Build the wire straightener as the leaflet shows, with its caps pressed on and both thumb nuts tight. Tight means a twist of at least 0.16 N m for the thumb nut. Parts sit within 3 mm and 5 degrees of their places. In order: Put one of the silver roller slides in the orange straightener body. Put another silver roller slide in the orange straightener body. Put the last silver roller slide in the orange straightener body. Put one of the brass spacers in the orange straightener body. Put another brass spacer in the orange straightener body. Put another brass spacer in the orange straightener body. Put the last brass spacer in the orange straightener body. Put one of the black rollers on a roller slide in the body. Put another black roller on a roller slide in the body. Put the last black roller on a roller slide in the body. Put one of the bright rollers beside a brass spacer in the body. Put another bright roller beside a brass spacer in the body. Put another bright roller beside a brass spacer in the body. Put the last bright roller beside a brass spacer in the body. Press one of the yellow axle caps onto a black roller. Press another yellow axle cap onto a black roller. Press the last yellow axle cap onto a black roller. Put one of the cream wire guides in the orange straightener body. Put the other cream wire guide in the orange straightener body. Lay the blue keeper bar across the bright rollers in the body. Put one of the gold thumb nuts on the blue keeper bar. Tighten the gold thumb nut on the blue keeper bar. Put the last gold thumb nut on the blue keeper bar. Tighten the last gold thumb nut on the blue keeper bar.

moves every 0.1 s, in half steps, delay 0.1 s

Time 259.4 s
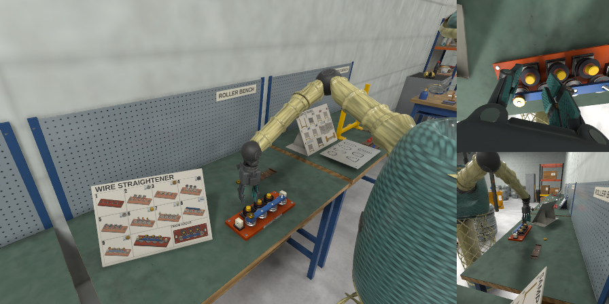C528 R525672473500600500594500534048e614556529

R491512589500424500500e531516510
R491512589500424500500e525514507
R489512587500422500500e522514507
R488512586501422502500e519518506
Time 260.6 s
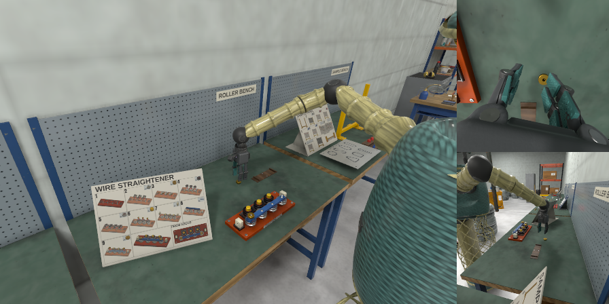C528 R518680532500600499450501586048e625568534

R499528516e491518501
R500516500
R499504496
hold
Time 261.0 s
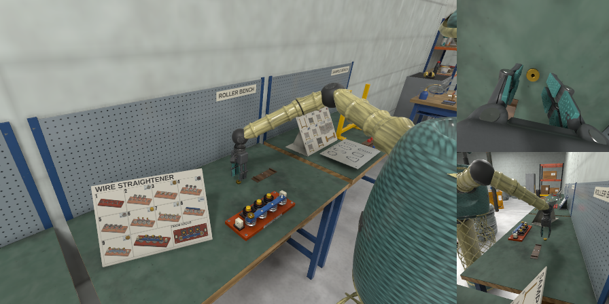C528 R517686539500600499433500574048e623571534

hold
hold
R499514498
R498528497
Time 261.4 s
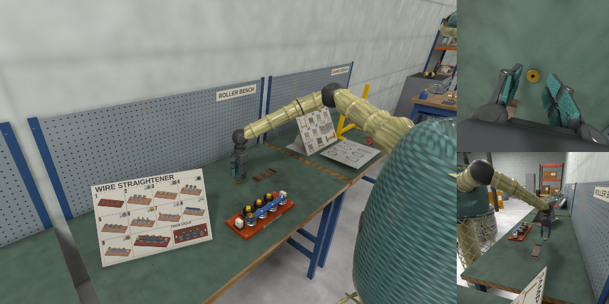C528 R517686538500600500433500575048e623571534

R499536496
R499534498
R502526499
R501516497
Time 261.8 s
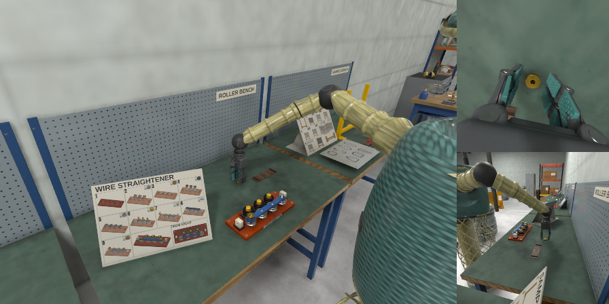C528 R517693538500600500434500575048e620574534

R499506498
hold
hold
R499498498502500499470
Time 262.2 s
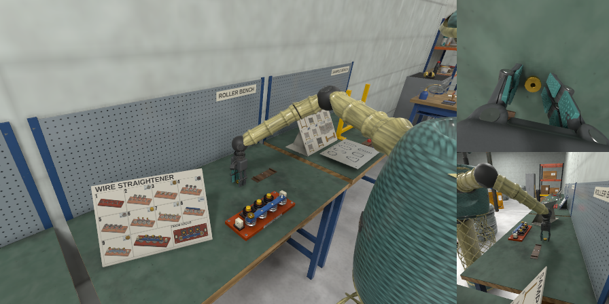C528 R517695538500600500434500575048e619575534

hold
R499498498500500500500
hold
hold
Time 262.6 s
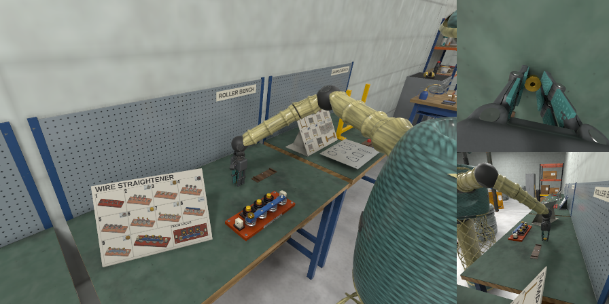C528 R517695538500600500433500575026e619575533

hold
hold
R499500498500500500490
hold
hold
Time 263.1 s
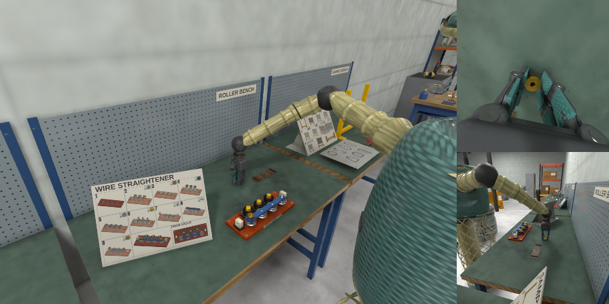C528 R517695538500600500434500575026e619575533

hold
hold
R502476496500496500500e514498503
R505450494500486500500
R514428485500460500500
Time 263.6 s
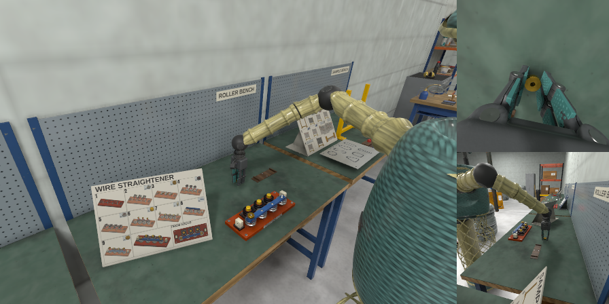C528 R517692538500600500432500573026e620574534

R524420474499432498500e547472504
R536424463499420498500e557478505
R548438453499418498500e566480504
R556454444499418498500e566490504
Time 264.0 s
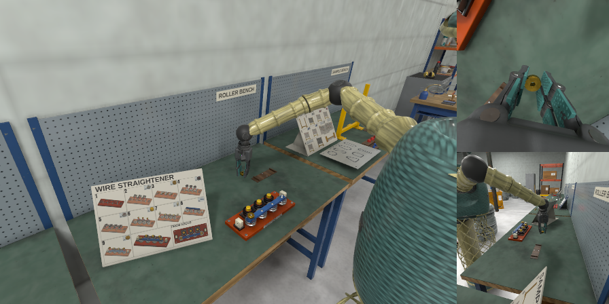C528 R523676532499600500405499531026e631569535

R560464439499418498500e567494502
R562476435499416498500e562502501
R565484432498416497500e560506500
R566490433499418498500e559506498
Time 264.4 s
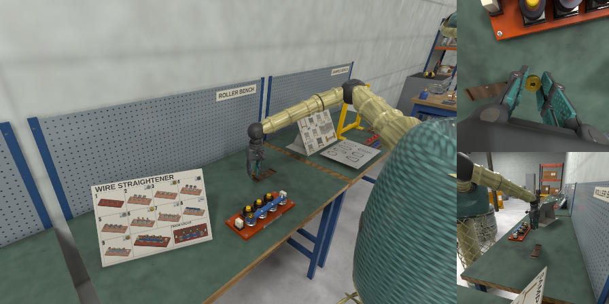C528 R536669518499600501405500469026e646567535

R566496433497418499500e559514498
R567498432497418499500e558516496
R567500432499418498500e555516496
R566498433499418498500e553518495
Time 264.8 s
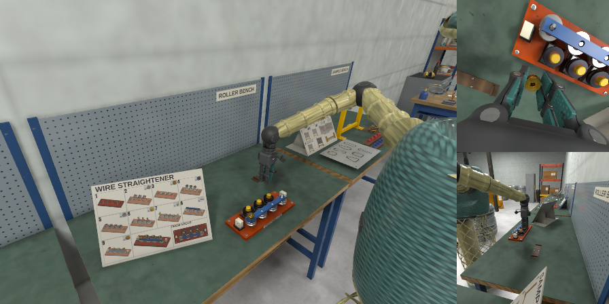C528 R549668506499600500435500424026e659570535

R566498433499418498500e549518493
R562506438499426498500e544518494
R551514448499438498500e533518495
R532522466499464498500
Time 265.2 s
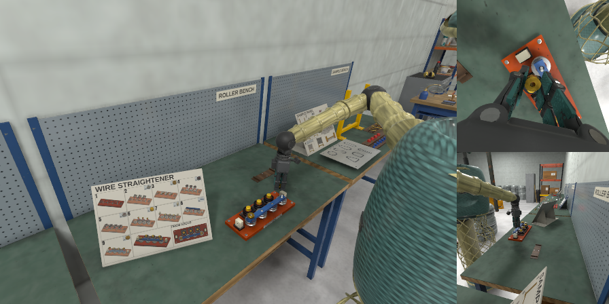C528 R565669490499600500496500400026e671574533

R514524485499488498500
R504512495
hold
hold
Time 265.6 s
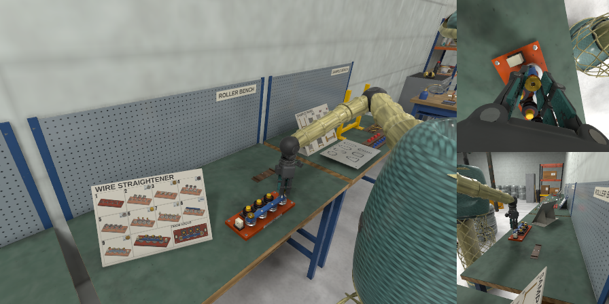C528 R568673487500600500507500400026e672576533

R499500498
hold
hold
hold
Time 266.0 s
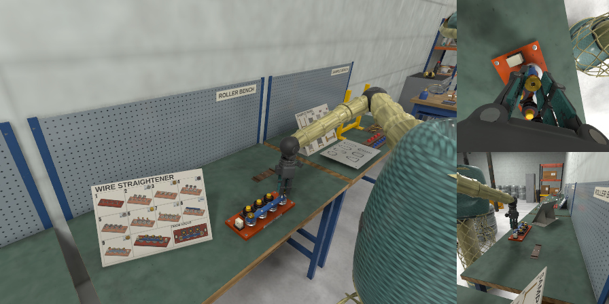C528 R568673487500600500507500400026e672575533

hold
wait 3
R497502499
R496508498
R496516498
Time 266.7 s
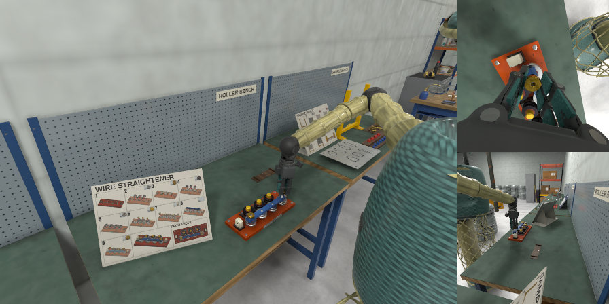C528 R568673487500600500507500400026e672575533

R499522498
R500520500
R500514500
R499506498
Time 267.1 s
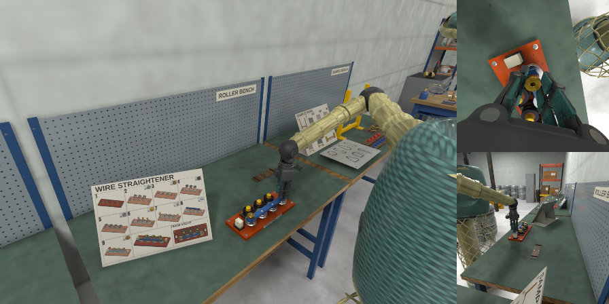C528 R567677487500600500507500400026e669575534

hold
hold
R501500497500542500500
R501500497502584499500e503510501
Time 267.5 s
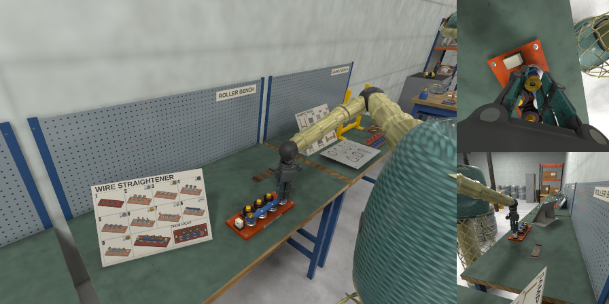C528 R567678488500600500507500400026e669575534

R499500498502598499500
R499500498503598501500
R499500498503598501500
R499500498502598499500
